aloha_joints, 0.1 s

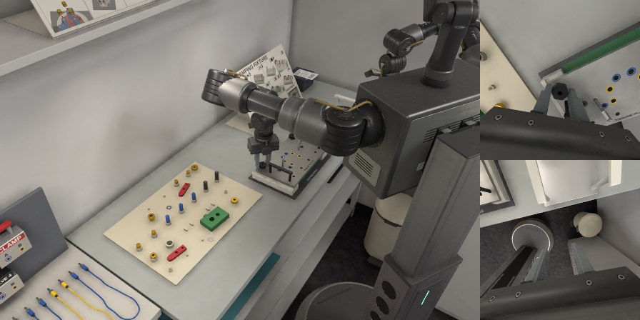R joints 108 37 -116 127 -69 3 -33, 427 -252 200, 0 0 -100, 50 -87 0, 44. L joints 93 33 -123 108 -59 -7 -28, 469 255 72, 0 0 -100, -17 -98 0, 31. Torso joints 855. Base. Camera -552 832 1043, 70 -33 -63, -43 -90 0
[1.616, 0.577, -2.142, 1.884, -1.033, -0.123, -0.484, 0.28, 1.890, 0.648, -2.033, 2.213, -1.211, 0.049, -0.579, 0.40, 0.855, 0.000, 0.000, 0.000]

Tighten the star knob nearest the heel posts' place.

[1.628, 0.569, -2.164, 1.887, -1.018, -0.121, -0.759, 0.42, 1.890, 0.647, -2.033, 2.213, -1.211, 0.050, -0.579, 0.40, 0.855, 0.000, 0.000, 0.000]
